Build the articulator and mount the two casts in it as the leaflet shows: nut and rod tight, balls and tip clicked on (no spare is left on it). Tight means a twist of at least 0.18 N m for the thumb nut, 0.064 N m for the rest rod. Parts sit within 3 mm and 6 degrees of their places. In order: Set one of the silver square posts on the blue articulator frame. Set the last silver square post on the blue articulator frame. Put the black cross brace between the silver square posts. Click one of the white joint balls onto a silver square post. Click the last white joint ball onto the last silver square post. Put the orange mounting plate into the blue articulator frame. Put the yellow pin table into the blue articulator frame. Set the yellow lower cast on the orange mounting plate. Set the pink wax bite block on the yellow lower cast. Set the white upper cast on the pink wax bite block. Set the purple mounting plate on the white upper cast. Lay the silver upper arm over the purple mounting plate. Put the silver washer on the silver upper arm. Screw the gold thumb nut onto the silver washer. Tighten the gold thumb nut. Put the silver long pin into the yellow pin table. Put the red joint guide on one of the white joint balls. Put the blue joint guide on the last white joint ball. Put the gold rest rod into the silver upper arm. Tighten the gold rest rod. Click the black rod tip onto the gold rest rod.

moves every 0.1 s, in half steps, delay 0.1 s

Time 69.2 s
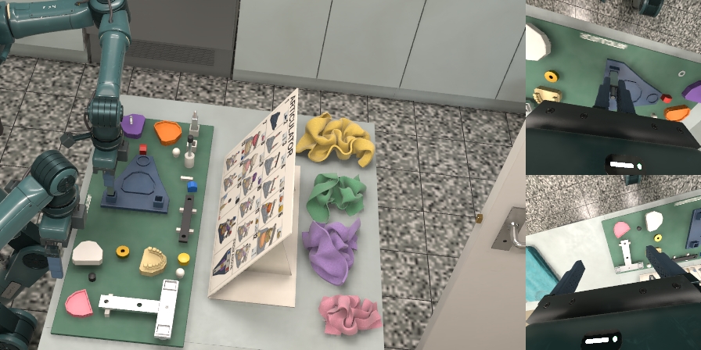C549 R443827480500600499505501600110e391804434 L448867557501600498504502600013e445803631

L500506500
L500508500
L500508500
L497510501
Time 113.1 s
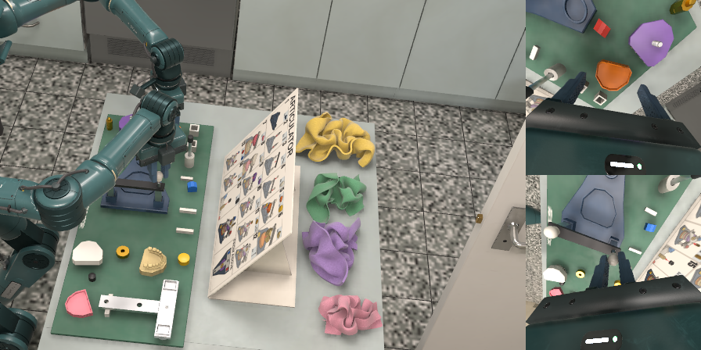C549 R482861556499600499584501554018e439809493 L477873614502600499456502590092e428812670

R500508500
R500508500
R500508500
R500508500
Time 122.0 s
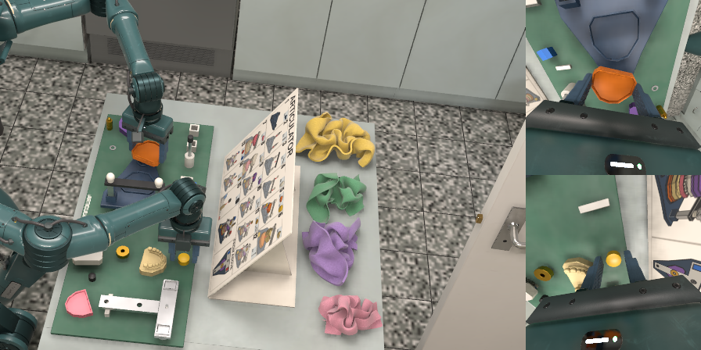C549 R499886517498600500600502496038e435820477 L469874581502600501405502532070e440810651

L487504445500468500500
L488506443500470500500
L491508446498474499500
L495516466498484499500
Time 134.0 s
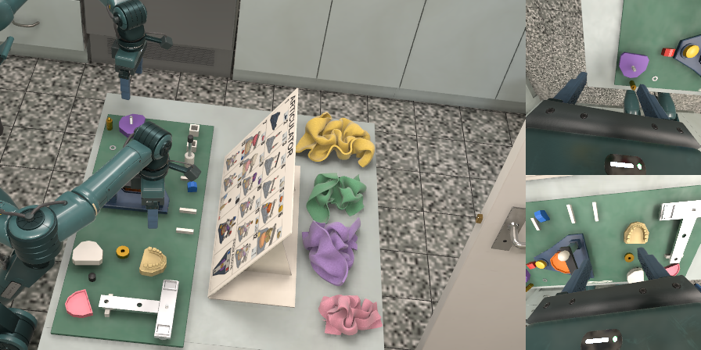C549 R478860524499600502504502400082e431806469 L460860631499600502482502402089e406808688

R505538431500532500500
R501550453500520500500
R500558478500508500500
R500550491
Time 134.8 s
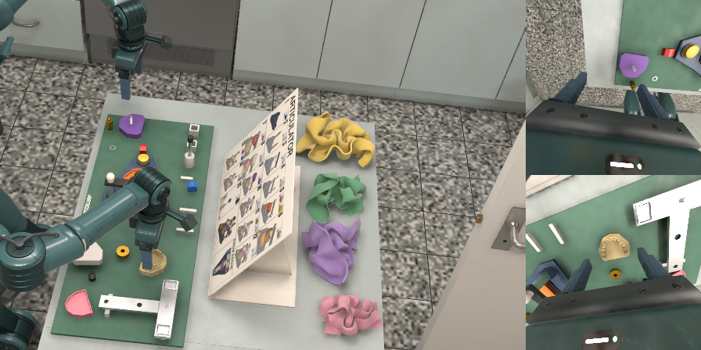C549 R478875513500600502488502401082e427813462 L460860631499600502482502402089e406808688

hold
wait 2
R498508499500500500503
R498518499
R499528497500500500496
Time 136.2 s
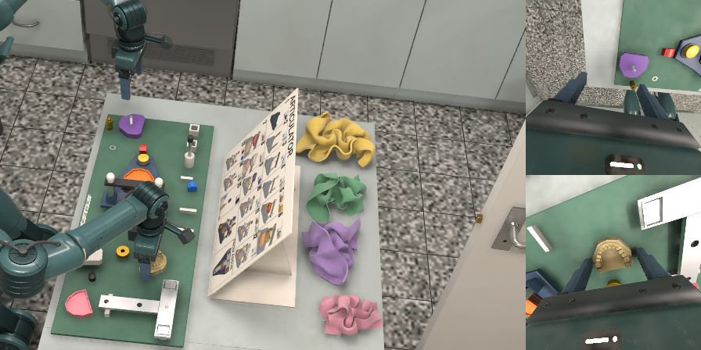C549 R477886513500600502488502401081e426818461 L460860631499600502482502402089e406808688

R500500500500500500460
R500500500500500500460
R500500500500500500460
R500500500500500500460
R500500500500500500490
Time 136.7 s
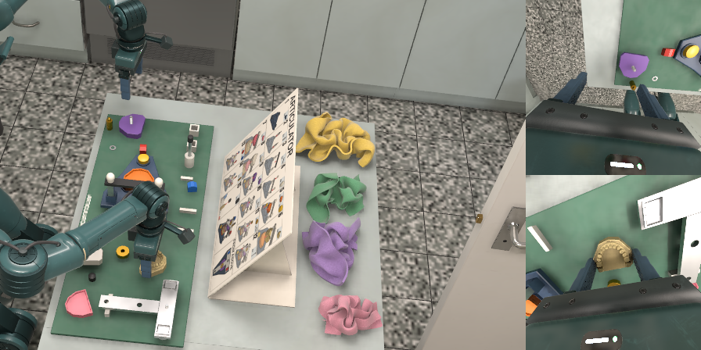C549 R477885513500600502488502401064e426818461 L460860631499600502482502402089e406808688

R500500500500500500490
R500500500500500500490
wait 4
R499480502
R499456502
R500430504e502462501 Le500500500
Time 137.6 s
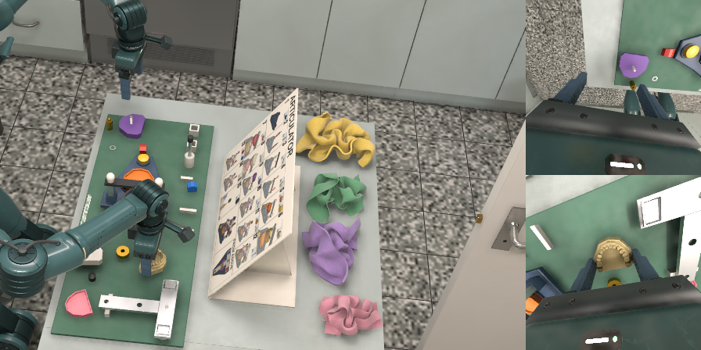C549 R477881513500600502488502401064e426816461 L460860631499600502482502402089e406808688

R500420509500498500500
R497430519500486500500
R494448526499476502500
R493464532499470502500
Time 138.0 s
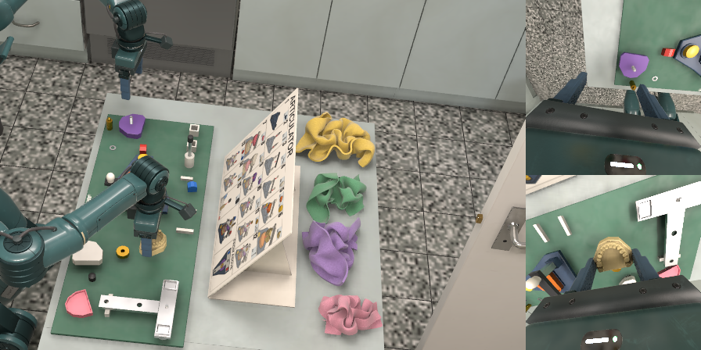C549 R477867516499600502497502400064e427809463 L460860631499600502482502402089e406808688

R495470538500466500500
R494474539500464500500
R491476540500464500500
R492478538500466500500
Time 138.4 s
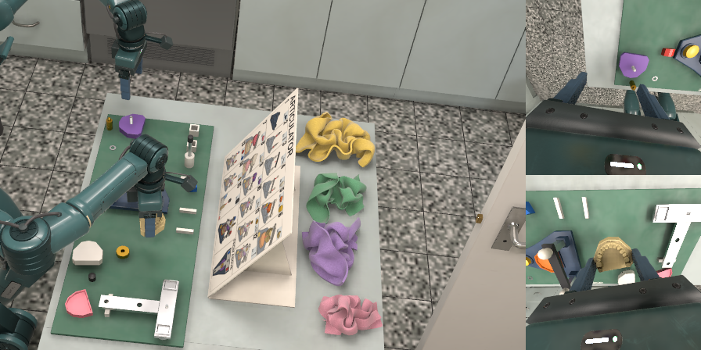C549 R476861524499600501523501403064e430807468 L460860631499600502482502402089e406808688

R491478540500464500500
R491480540500464500500
R492484543501466498500
R491490545500466500500
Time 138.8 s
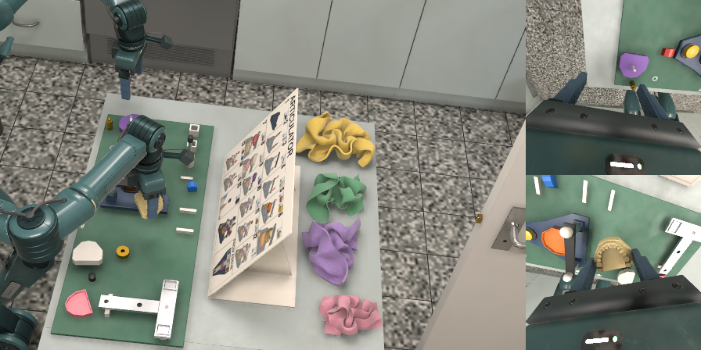C549 R475857533499600501548501412064e433805473 L460860631499600502482502402089e406808688

R490494547500464500500
R490496547500464500500
R489498548502466501500
R489500548502466501500
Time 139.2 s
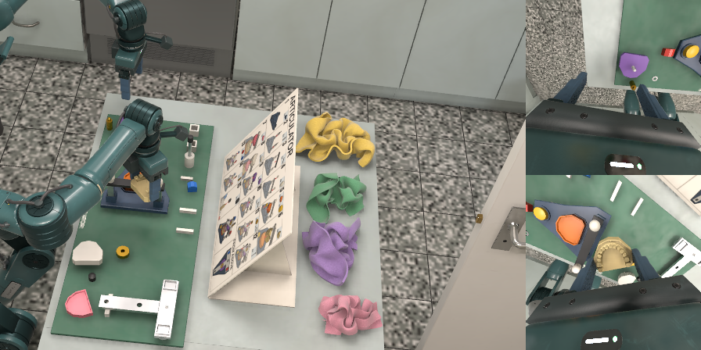C549 R473856544498600501570502428064e436805481 L460860631499600502482502402089e406808688

R488500550501466498500
R489500548501464498500
R490500547500464500500
R490500547500466500500
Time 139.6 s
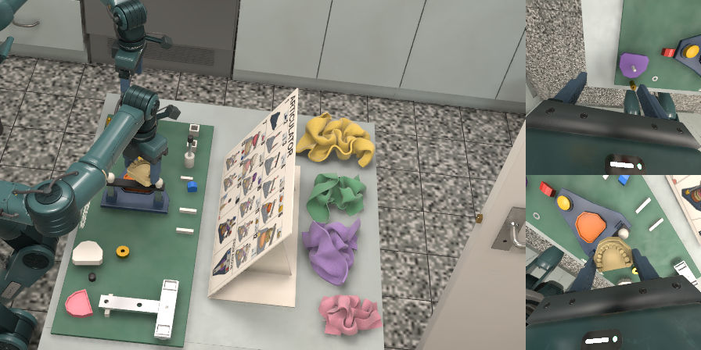C549 R471856554498600500586502449064e438805488 L460860631499600502482502402089e406808688

R490500547500466500500
R491504545500464500500
R491514540500464500500
R493538532501468498500
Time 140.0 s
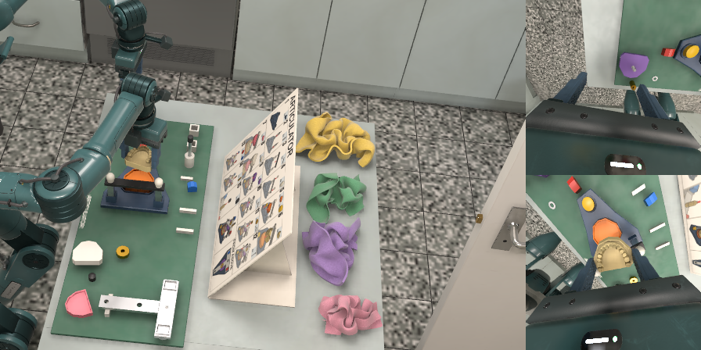C549 R469858565498600500597501477064e439806496 L460860631499600502482502402089e406808688

R493560523500472500500
R496570513500476500500
R500566504500482500500
R500554500502486501500
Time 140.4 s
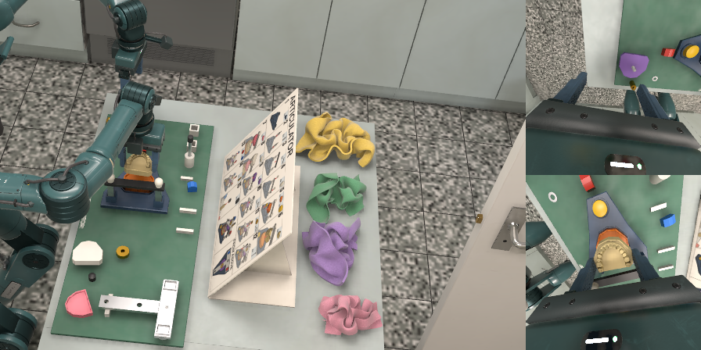C549 R469873568498600499600502493064e440813499 L460860631499600502482502402089e406808688

R500538500502490501500
R500520500
hold
hold
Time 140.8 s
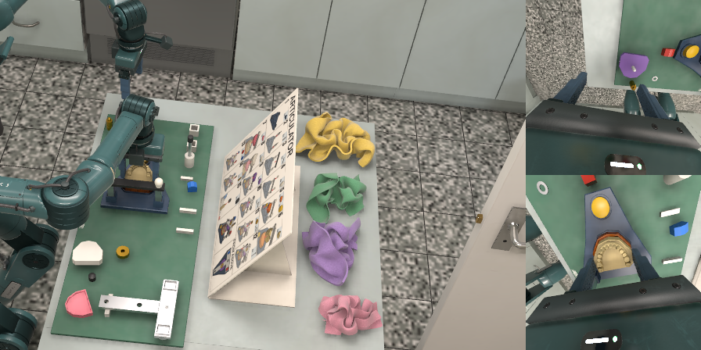C549 R469877568498600500600502496064e440816499 L460860631499600502482502402089e406808688

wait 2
R498500499
R499502497
R499504497
R498506499
R498506499
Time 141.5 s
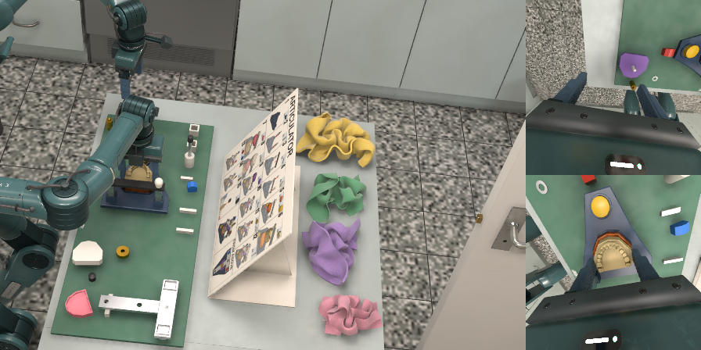C549 R469877568498600500600502496064e440816499 L460860631499600502482502402089e406808688

R498506499
R500506500
R500508500
R500508500
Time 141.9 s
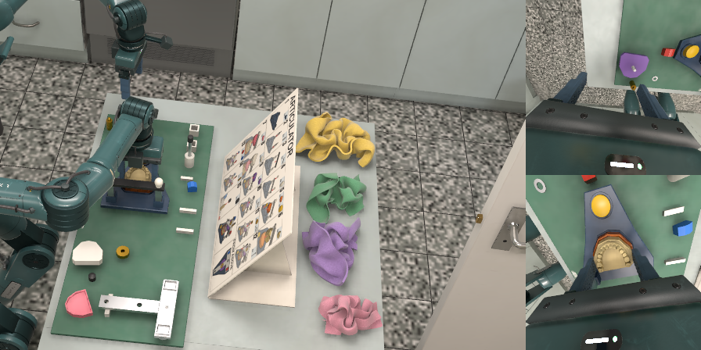C549 R469879568498600500600502496064e440817499 L460860631499600502482502402089e406808688

R500506500
R500500500
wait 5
R500500500500500500515
hold
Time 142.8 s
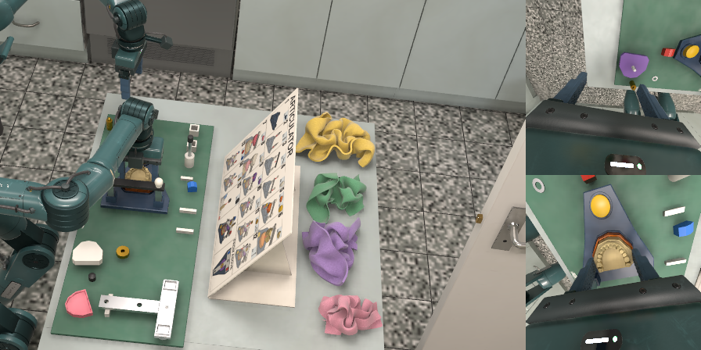C549 R469879568498600500600502496064e440817499 L460860631499600502482502402089e406808688

hold
hold
hold
hold
R500478500
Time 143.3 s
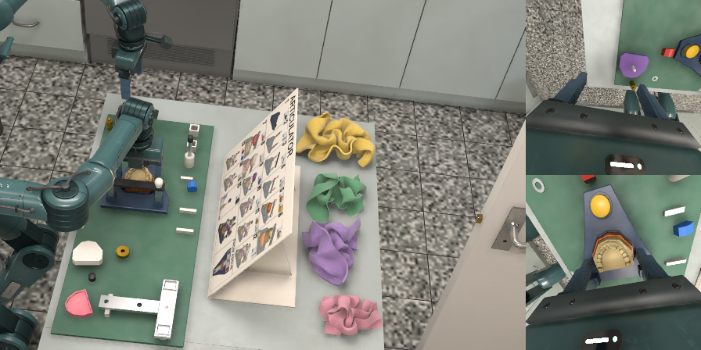C549 R469879568498600500600502496079e440817499 L460860631499600502482502402089e406808688

R500454500
R499430502
R497418501500498500500
R496422491500492500500
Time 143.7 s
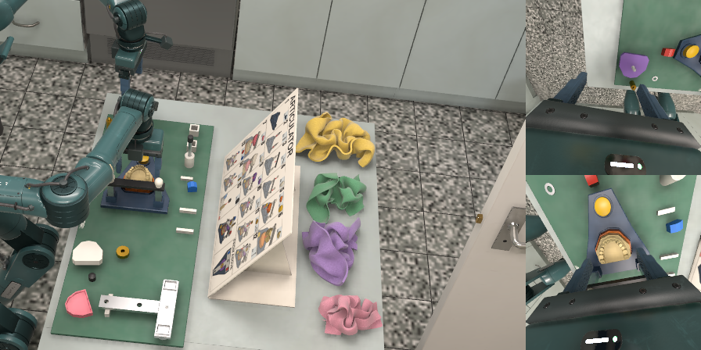C549 R469868568498600500600502496079e440810498 L460860631499600502482502402089e406808688

R494440477500486500500
R490464462500476500500
R488486452500468500500
R487496446500464500500
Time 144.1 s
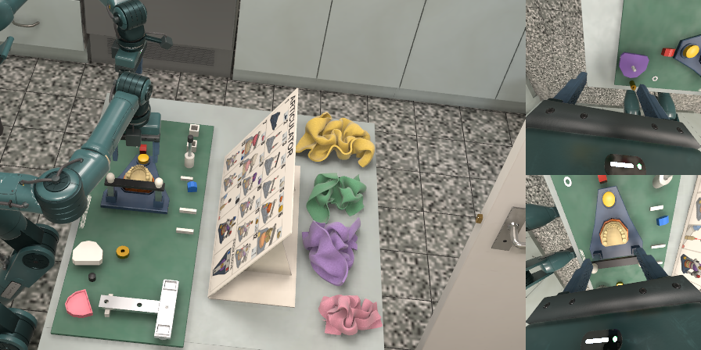C549 R467857562499600500599501510079e439806491 L460860631499600502482502402089e406808688

R487500446500464500500
R487502446499464502500
R487502445497464501500
R487502445498464499500
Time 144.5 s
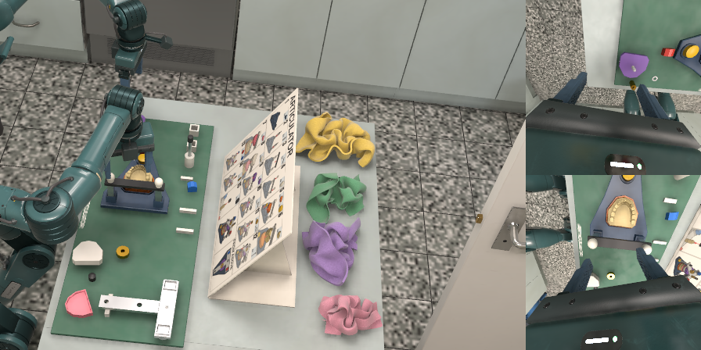C549 R464857550499600499592501540079e436807479 L460860631499600502482502402089e406808688

R485502445500464500500
R485504445499464502500
R487502446499464502500
R487504445500464500500
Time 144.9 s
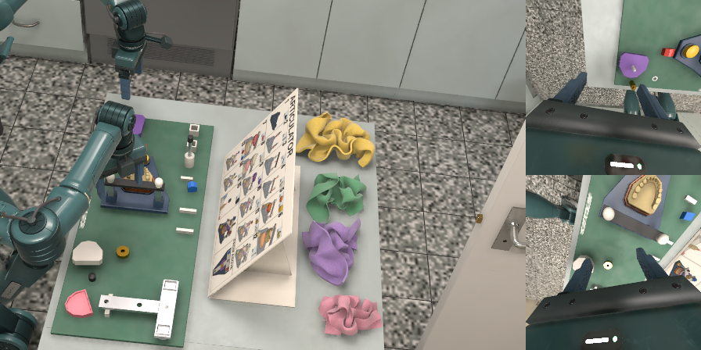C549 R461857540499600499579501561079e431808468 L460860631499600502482502402089e406808688

R487506442500464500500
R485508441500464500500
R485510441499464502500
R485512441499464502500
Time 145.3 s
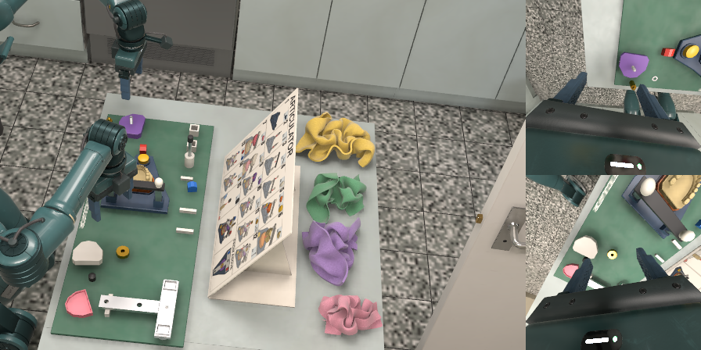C549 R458859528500600499560501580079e424811457 L460860631499600502482502402089e406808688

R487512440500464500500
R487510442500464500500
R486508444500464500500
R486508444500464500500
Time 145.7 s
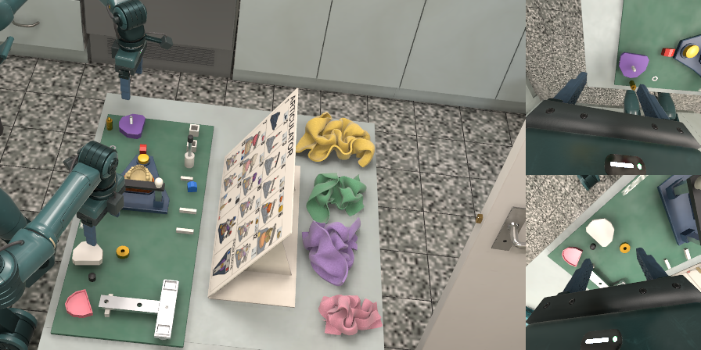C549 R454861515500600499536501593079e415813448 L460860631499600502482502402089e406808688

R486510444500464500500
R484512443497464501500e454500466
R484512443497464501500
R484510443500464500500
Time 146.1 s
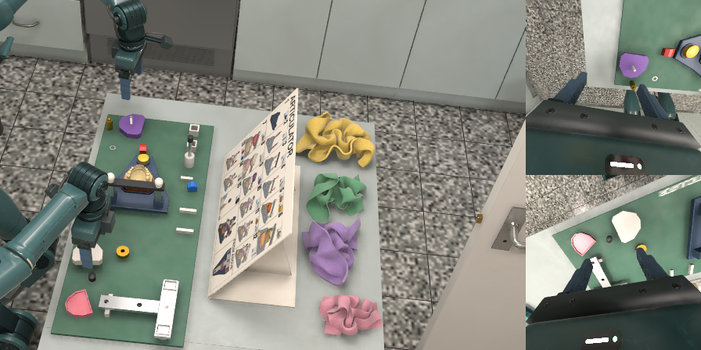C549 R451863503500600498510501600079e404813440 L460860631499600502482502402089e406808688

R486512444500464500500
R485514445500464500500
R486518453500464500500
R489532468500466500500
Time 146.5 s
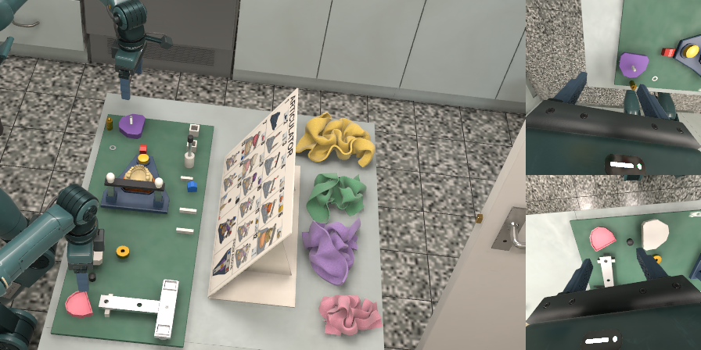C549 R447866492501600499483501598079e394815434 L460860631499600502482502402089e406808688

R494546481499472502500
R499544493498480499500
R501534498498486499500
R500518500500492500500
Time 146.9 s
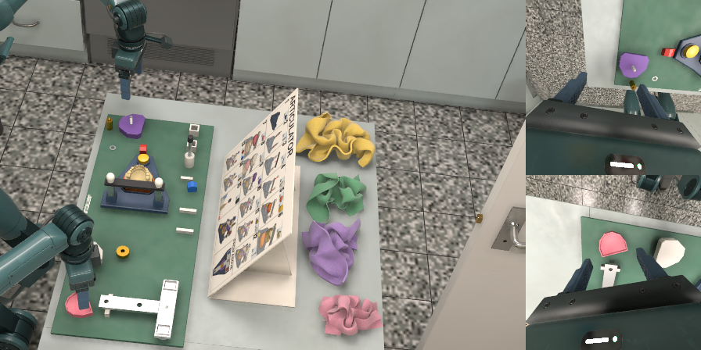C549 R445875488501600499464501593079e391817433 L460860631499600502482502402089e406808688

hold
hold
hold
R502508501500500500503
R502516501
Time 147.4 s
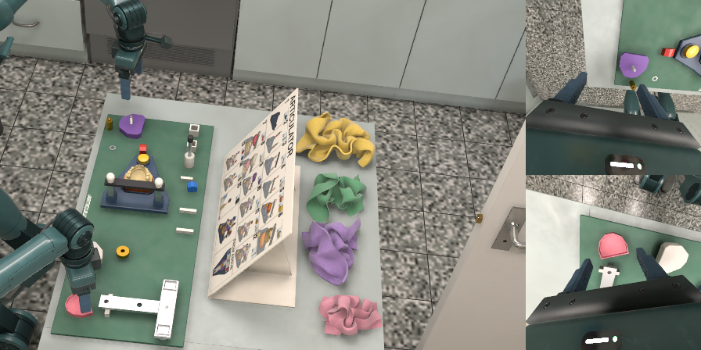C549 R445876488501600499462501592079e392818433 L460860631499600502482502402089e406808688

R502526501500500500496
R503532499
R501534498
R500530500
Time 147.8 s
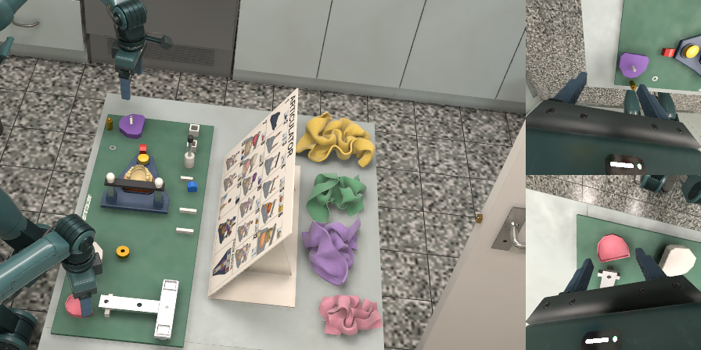C549 R446882488501600499462501592076e392820434 L460860631499600502482502402089e406808688

R500522500
R500514500
hold
R500502500
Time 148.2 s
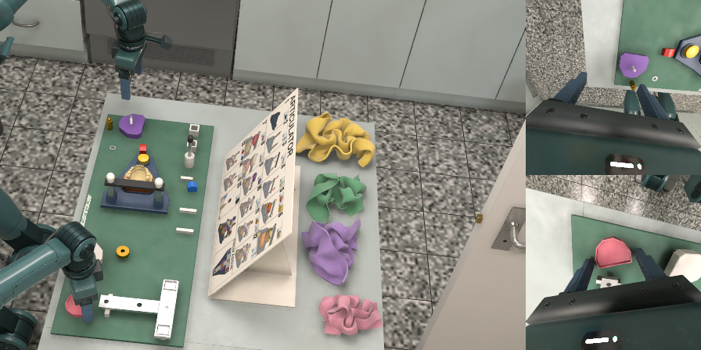C549 R446886488501600499462501592076e392821434 L460860631499600502482502402089e406808688

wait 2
R500500500500500500460
R500500500500500500460
R500500500500500500460
R500500500500500500460
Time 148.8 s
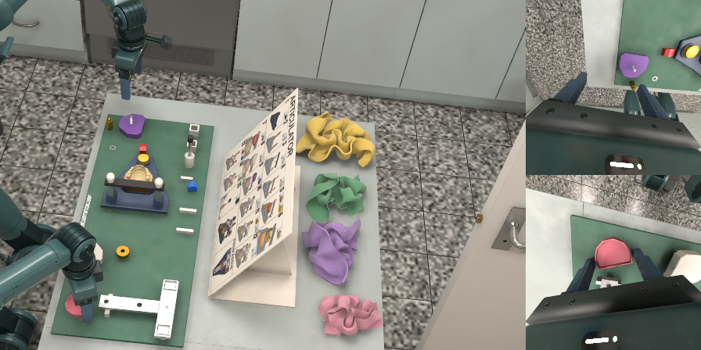C549 R446887488501600499462501592062e392821434 L460860631499600502482502402089e406808688

R500500500500500500490
R500500500500500500490
R500500500500500500490
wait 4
R500478500
R501456503e501480498
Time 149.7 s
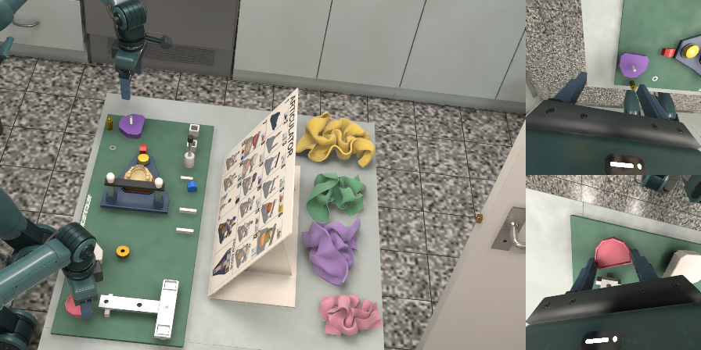C549 R446885488501600499462501592061e392821434 L460860631499600502482502402089e406808688

R504444511500506500500
R505446521500514500500
R509458531500524500500
R511470541500530500500
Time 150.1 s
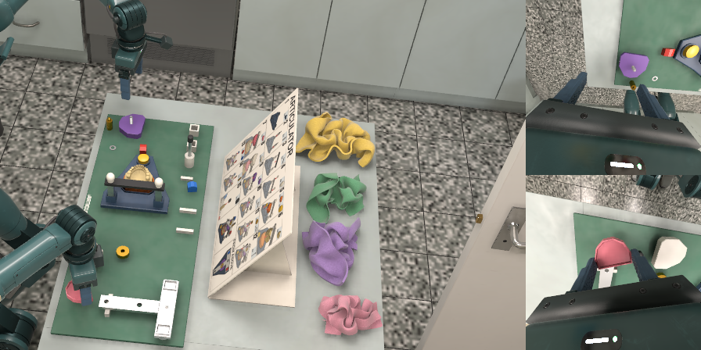C549 R447874492501600499472502596061e395817435 L460860631499600502482502402089e406808688

R512478544499534502500
R511480546500534500500
R513482546500534500500
R513484549502534501500
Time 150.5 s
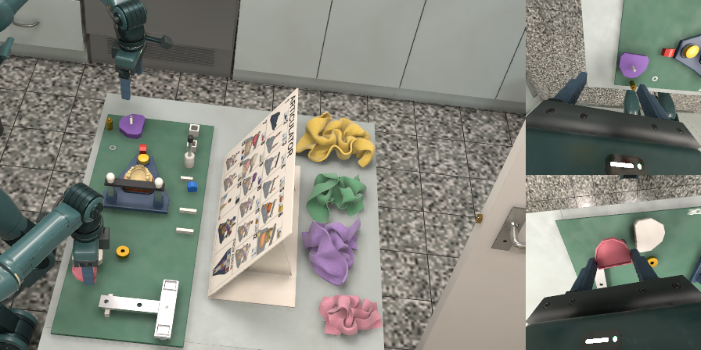C549 R450869502501600498497502600061e405816440 L460860631499600502482502402089e406808688

R513482549502534501500
R512482548500536500500
R512482548500536500500
R512482548501534498500
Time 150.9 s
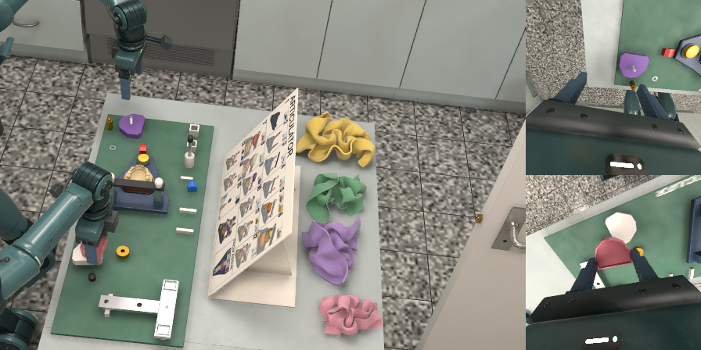C549 R454865514500600499526501596061e413815447 L460860631499600502482502402089e406808688

R513482546501534498500
R513482546500536500500
R513482546500534500500
R513482546500534500500
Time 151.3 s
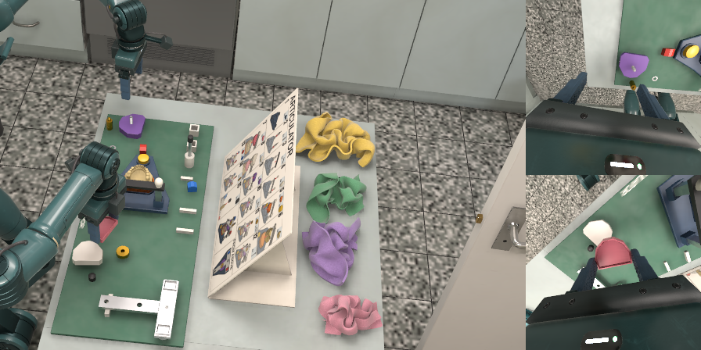C549 R457861523500600498550502586061e421813454 L460860631499600502482502402089e406808688

R512482548500534500500
R511484550500534500500e530482539
R512488553501536498500
R514492556501536498500
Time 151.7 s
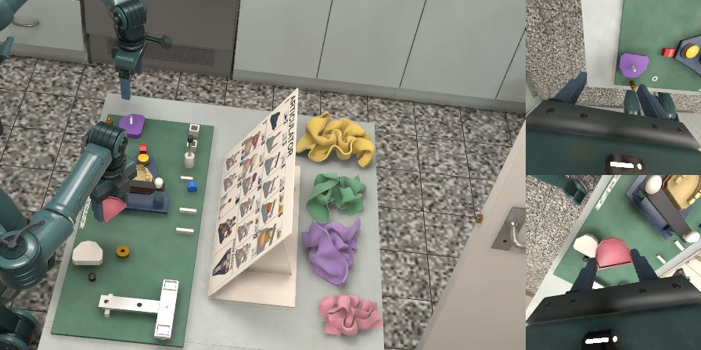C549 R459858532499600498569501573061e428810463 L460860631499600502482502402089e406807688

R516496562500534500500
R517498564500534500500
R515500563500534500500
R514502561501536498500
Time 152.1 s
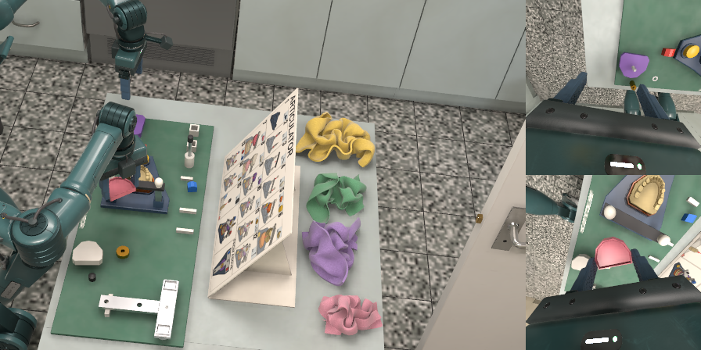C549 R463858545499600498585502552061e434809476 L460860631499600502482502402089e406807688

R514500561501534498500
R514498561503534499500
R515498563502534501500
R516502562500534500500
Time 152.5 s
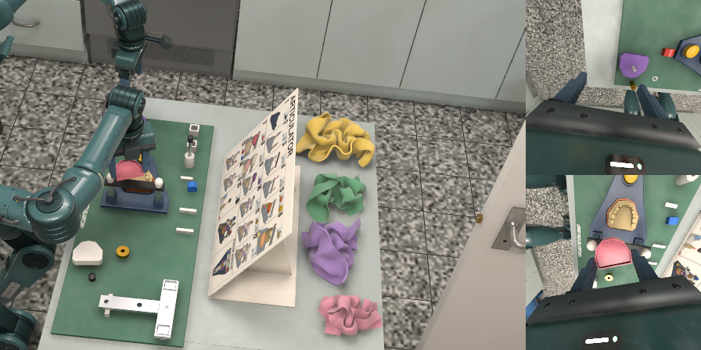C549 R466858558498600499596502528061e438808488 L460860631499600502482502402089e406807688

R515516555500534500500
R513530545501534498500
R509548527501528498500
R504558509500520500500
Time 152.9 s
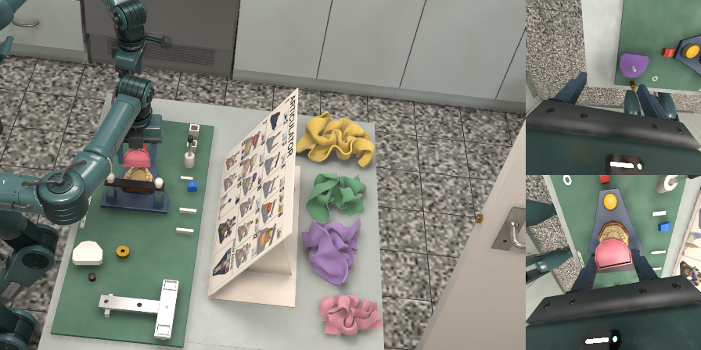C549 R469865567499600499600501503061e440811498 L460860631499600502482502402089e406807688

R503552499500514500500
R501538498500510500500
R500518500
hold
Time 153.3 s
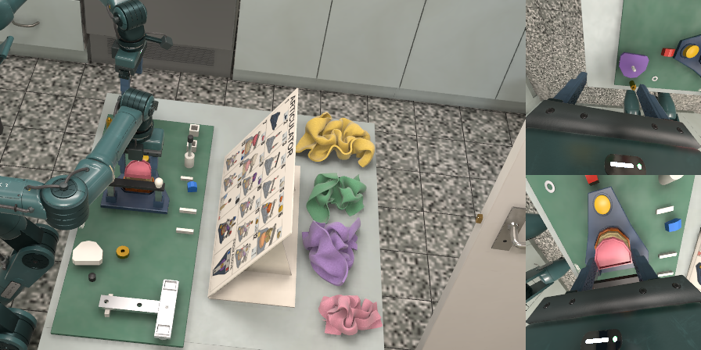C549 R469872567498600500600502497061e440815498 L460860631499600502482502402089e406807688

hold
R500500500
hold
R500502500
R500504500
R499504502
R500506500
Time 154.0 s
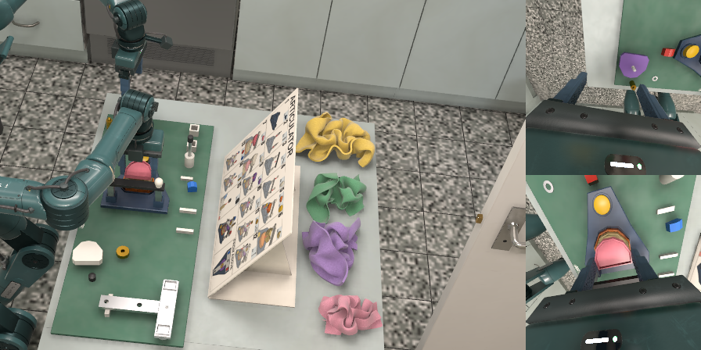C549 R469873567498600500600502497061e440815498 L460860631499600502482502402089e406807688

R500508500
R500508500
R500506500
R502508501
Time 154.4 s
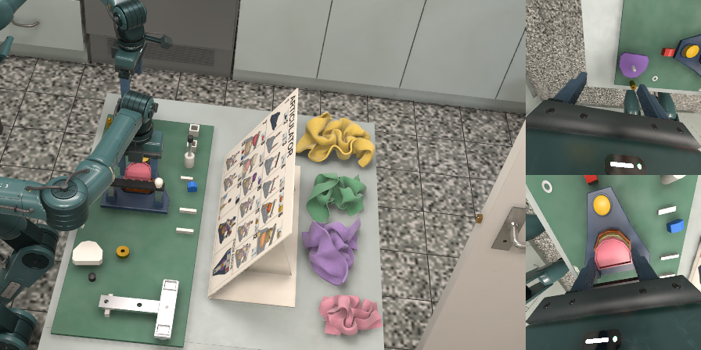C549 R469873567498600500600502497061e440816498 L459860631499600502482502402089e406807688

R500500500
hold
hold
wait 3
R502500501500500500517
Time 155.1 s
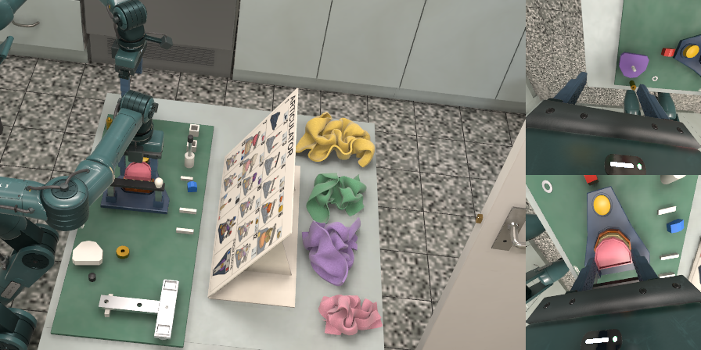C549 R469873567498600500600502497061e440816498 L460860631499600502482502402089e406807688

hold
hold
hold
hold
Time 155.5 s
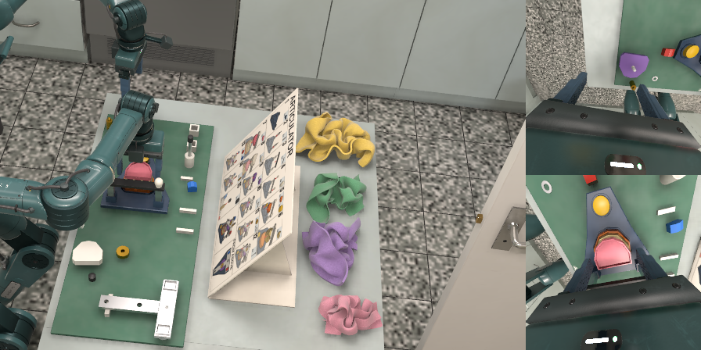C549 R469873567498600500600502497078e440816498 L460860631499600502482502402089e406807688

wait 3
R498478499
R498454499
R497432496
R495424488500500500505
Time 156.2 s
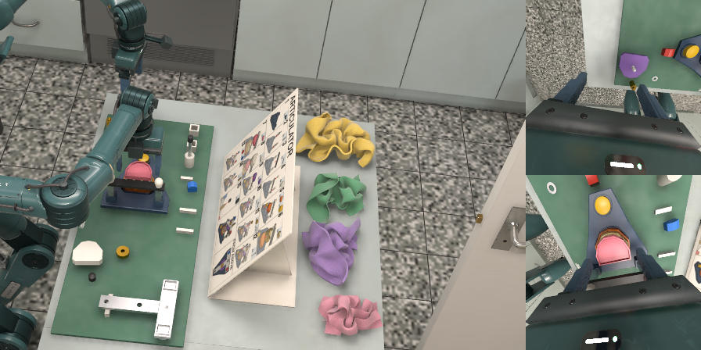C549 R469867567498600500600502497078e440811498 L460860631499600502482502402089e406807688

R485444459
R472472430500496500500
R464492415500494500497
R463498412500494500500
